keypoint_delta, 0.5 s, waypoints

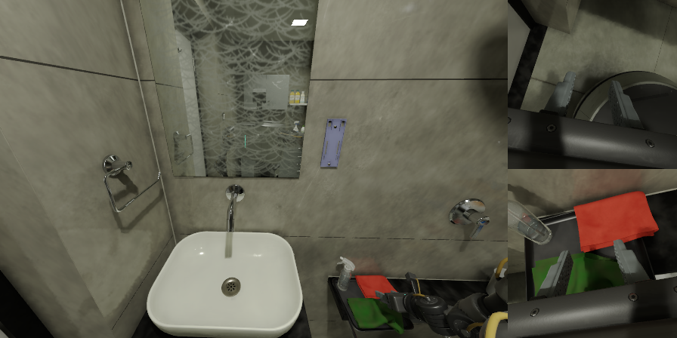R 544 738 452, -1 71 71, 100 0 1, 55. L -259 954 9, -4 85 53, 100 0 7, 44. Base. Head -24 22. Camera 1452, 0 37 93, 100 0 0

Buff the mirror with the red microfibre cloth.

R531492548495500500504499500 L500500500 B500500500
